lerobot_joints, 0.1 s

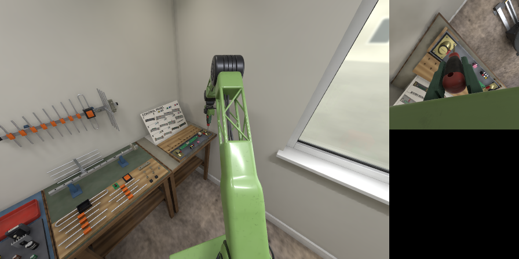R joints 14 45 83 0 52 73, 945 -228 165, 0 0 -100, -100 -4 0, 32. Torso joints 615. Base. Camera 25 170 760, 79 -23 -56, -28 -96 0
{"j1.pos": 14.4, "j2.pos": 45.3, "j3.pos": 82.7, "j4.pos": -0.4, "j5.pos": 52.1, "j6.pos": 73.3, "grip.pos": 31, "t1.pos": 614.8, "forward.pos": 0.0, "left.pos": 0.0, "turn_left.pos": 0.0}

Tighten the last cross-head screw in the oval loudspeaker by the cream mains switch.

{"j1.pos": 14.1, "j2.pos": 45.2, "j3.pos": 79.8, "j4.pos": -0.3, "j5.pos": 55.2, "j6.pos": 73.6, "grip.pos": 0, "t1.pos": 614.8, "forward.pos": 0.0, "left.pos": 0.0, "turn_left.pos": 0.0}
